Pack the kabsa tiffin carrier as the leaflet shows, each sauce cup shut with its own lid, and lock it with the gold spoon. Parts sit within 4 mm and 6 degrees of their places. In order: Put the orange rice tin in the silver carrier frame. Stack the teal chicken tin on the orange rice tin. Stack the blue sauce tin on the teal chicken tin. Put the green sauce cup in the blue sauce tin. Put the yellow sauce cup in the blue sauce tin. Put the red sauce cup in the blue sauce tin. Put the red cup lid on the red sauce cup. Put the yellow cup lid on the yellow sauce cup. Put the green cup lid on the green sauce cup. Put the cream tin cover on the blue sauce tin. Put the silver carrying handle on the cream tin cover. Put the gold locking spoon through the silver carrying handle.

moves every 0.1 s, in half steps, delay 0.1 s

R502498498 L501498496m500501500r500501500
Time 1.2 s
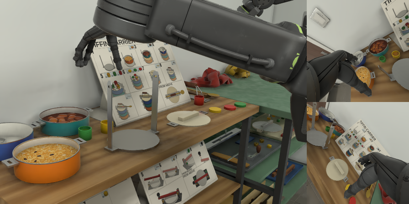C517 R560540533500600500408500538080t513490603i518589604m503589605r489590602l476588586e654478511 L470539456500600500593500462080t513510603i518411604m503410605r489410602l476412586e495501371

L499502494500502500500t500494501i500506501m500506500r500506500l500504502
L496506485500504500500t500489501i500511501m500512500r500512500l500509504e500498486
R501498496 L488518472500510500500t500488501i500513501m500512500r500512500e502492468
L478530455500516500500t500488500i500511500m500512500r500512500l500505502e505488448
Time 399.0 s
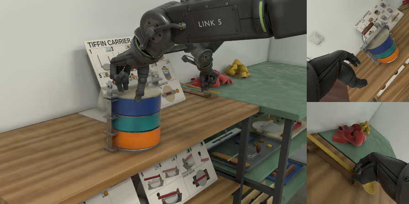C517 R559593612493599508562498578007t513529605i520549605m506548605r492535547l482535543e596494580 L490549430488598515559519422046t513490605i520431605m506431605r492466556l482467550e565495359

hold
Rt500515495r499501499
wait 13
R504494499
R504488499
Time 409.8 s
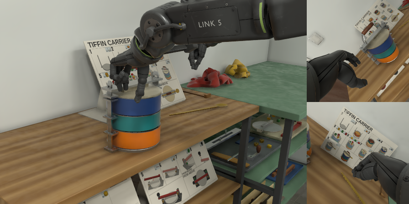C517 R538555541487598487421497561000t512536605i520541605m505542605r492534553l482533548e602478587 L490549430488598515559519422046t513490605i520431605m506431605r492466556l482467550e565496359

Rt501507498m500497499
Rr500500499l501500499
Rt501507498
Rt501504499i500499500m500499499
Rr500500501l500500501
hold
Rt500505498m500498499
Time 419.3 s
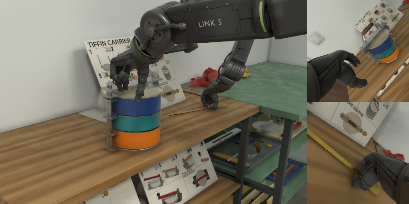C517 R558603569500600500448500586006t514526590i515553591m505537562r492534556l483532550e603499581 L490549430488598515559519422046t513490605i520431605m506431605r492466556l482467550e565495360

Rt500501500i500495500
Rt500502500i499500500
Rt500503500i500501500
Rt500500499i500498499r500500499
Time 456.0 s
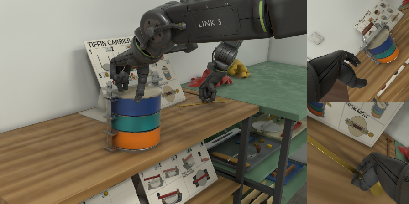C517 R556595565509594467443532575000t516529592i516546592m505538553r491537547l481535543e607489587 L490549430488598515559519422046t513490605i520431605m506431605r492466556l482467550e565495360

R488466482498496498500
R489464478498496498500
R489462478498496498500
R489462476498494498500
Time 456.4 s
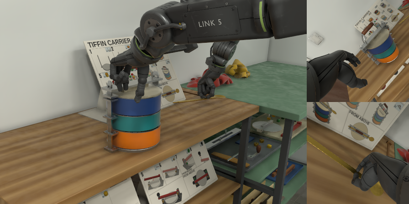C517 R554590563511593466441534574000t516529592i516546592m505538553r491537547l481535543e607486587 L490549430488598515559519422046t513490605i520431605m506431605r492466556l482467550e565495360

R487462476498494498500
R487462476498494498500
R485460478498496498500e486480500
R487460478498496498500
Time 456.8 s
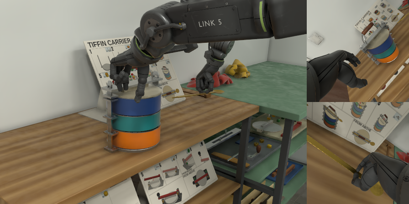C517 R552585559513593466440535572000t516529592i516546592m505538553r491537547l481535543e606484588 L490549430488598515559519422046t513490605i520431605m506431605r492466556l482467550e565495360

R487460478498496498500
R489462478498494498500
R491462481498494498500
R493460481498494498500
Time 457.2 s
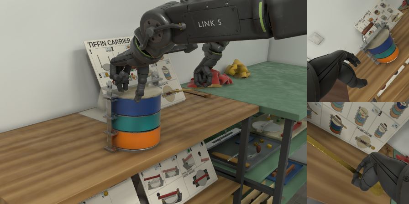C517 R549578555516593466438536570000t516529592i516546592m505538553r491537547l481535543e605480588 L490549430488598515559519422046t513490605i520431605m506431605r492466556l482467550e565495359

R491458481498496498500
R487456478499496496500
R483456477499496496500
R483456477498494498500
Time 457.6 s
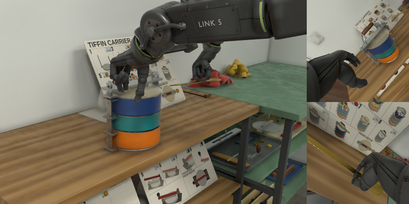C517 R548572553518592465437538568000t515529592i516546592m505538553r491537547l481535543e605478588 L490549430488598515559519422046t513490605i520431605m506431605r492466556l482467550e565495359

R483460477498494498500
R483466475498494498500e477482493
R482472473499496496500
R479476475501496496500
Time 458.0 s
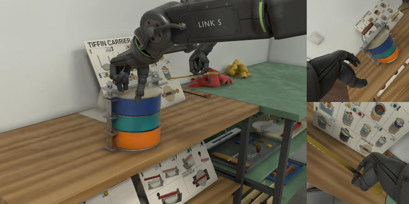C517 R544564548521591465435540565000t515529592i516546592m505538553r491537547l481535543e602475588 L490549430488598515559519422046t513490605i520431605m506431605r492466556l482467550e565495359

R478478473501494496500
R480478473501494496500
R482480473501494496500
R483480475501496496500
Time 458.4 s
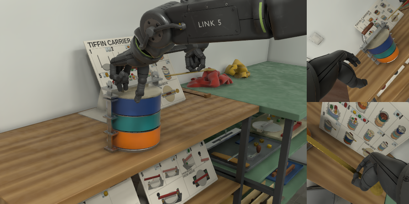C517 R540561544524591466434541563000t515529592i516546592m505538553r491537547l481535543e597473586 L490549430488598515559519422046t513490605i520431605m506431605r492466556l482467550e565495359

R485482476501496496500
R487484480
R490488484500498498500
R493492491
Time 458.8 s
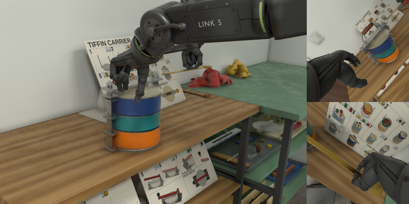C517 R538558540527590467434542562000t515529592i516546592m505538553r491537547l481535543e593472584 L490549430488598515559519422046t513490605i520431605m506431605r492466556l482467550e565495359

hold
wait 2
R502500500
hold
R501500496502500498500
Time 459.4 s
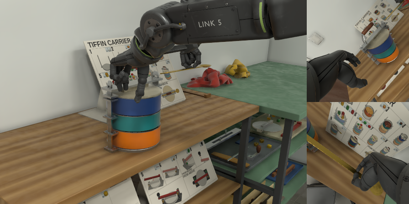C517 R536557539528590467434543562000t515529592i516546592m505538553r491537547l481535543e592472583 L490549430488598515559519422046t513490605i520431605m506431605r492466556l482467550e565495359

R499498494
R497498494504500499500
R495498493
R495498493
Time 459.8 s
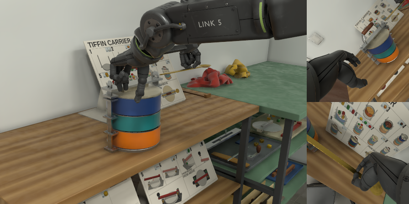C517 R536557538528590468434543562000t515529592i516546592m505538553r491537547l481535543e591472582 L490549430488598515559519422046t513490605i520431605m506431605r492466556l482467550e565495359

R495498491
R495498491502500498500
R495498491
R497498494
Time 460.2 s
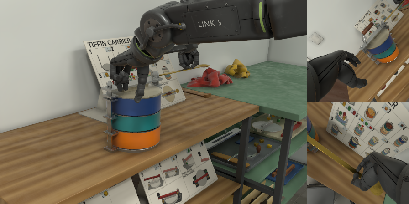C517 R535557537529591469435542563000t515529592i516546592m505538553r491537547l481535543e589472581 L490549430488598515559519422046t513490605i520431605m506431605r492466556l482467550e565495359

R497500494
hold
hold
hold
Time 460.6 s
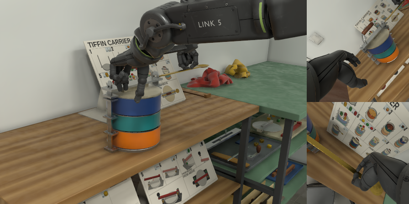C517 R534557536529591470435542563000t515529592i516546592m505538553r491537547l481535543e587473580 L490549430488598515559519422046t513490605i520431605m506431605r492466556l482467550e565495359

hold
R502500498
R499498496
R497498494
R495496493
R497498494
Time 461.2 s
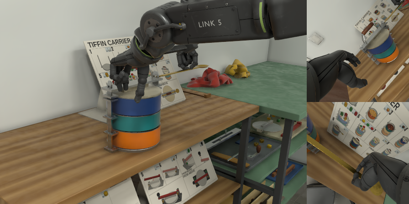C517 R533557535529591470435542563000t515529592i516546592m505538553r491537547l481535543e587473579 L490549430488598515559519422046t513490605i520431605m506431605r492466556l482467550e565495359

R497498494
R497500492
R495500493
R495500493
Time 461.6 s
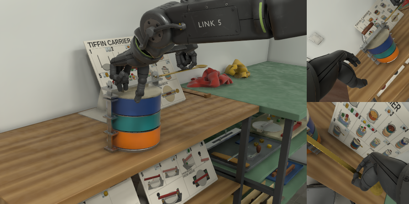C517 R532557534529591470435542563000t515529592i516546592m505538553r491537547l481535543e586473578 L490549430488598515559519422046t513490605i520431605m506431605r492466556l482467550e565495359

R495498493
R495498493
R495498491
R497496492
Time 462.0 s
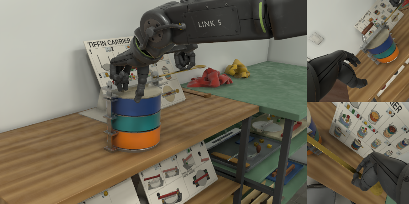C517 R531557533529591470435542563000t515529592i516546592m505538553r491537547l481535543e584473577 L490549430488598515559519422046t513490605i520431605m506431605r492466556l482467550e565495359

R499496494
R499496496
R500498498
hold
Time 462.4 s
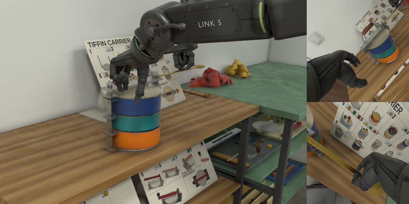C517 R530557532529591470435542563000t515529592i516546592m505538553r491537547l481535543e583473577 L490549430488598515559519422046t513490605i520431605m506431605r492466556l482467550e565495359

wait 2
R500500500
R498500498
R497500495
R495498495
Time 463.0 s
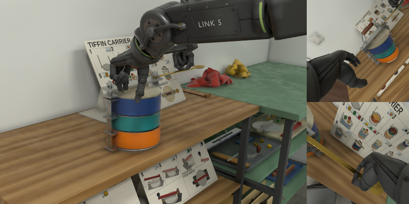C517 R530557531529591470435542563000t515529592i516546592m505538553r491537547l481535543e583474576 L490549430488598515559519422046t513490605i520431605m506431605r492466556l482467550e565495359

R495498493
R495498493e489496490
R495498491
R493498491
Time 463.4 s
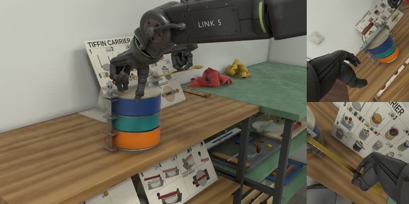C517 R528557530529591470435542563000t515529592i516546592m505538553r491537547l481535543e582474575 L490549430488598515559519422046t513490605i520431605m506431605r492466556l482467550e565495359

R493498491
R493498489
R493498489
R493498491
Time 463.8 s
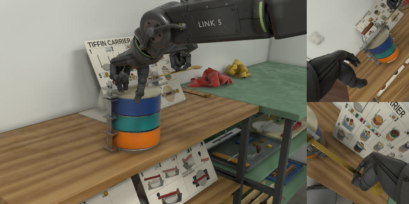C517 R527557529529591470435542563000t515529592i516546592m505538553r491537547l481535543e580473574 L490549430488598515559519422046t513490605i520431605m506431605r492466556l482467550e565495359

R493496491
R493496491
R493496491
R495498491
